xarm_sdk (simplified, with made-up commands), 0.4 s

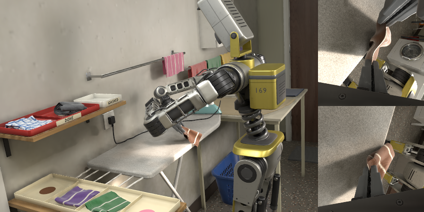R 420 -86 951, -51 -6 -86, -74 -47 47, 3. L 374 -7 950, -40 -52 -76, -62 -45 64, 2. Base. Camera -519 1482 1513, 55 -80 -24, -84 -54 -10
right.set_servo_cartesian([419.6, -86.1, 950.9, 151.2, 11.5, -63.9])
right.set_gripper_position(22)
left.set_servo_cartesian([374.1, -7.3, 950.2, 139.7, -8.2, -47.2])
left.set_gripper_position(18)
base.move(0.0, 0.0, 0.0)

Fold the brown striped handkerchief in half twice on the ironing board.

right.set_servo_cartesian([446.0, -70.7, 934.4, 149.2, 11.1, -64.3])
right.set_gripper_position(3)
left.set_servo_cartesian([401.0, 7.7, 932.3, 136.0, -7.2, -46.7])
left.set_gripper_position(7)
base.move(-0.1, -0.1, 0.0)
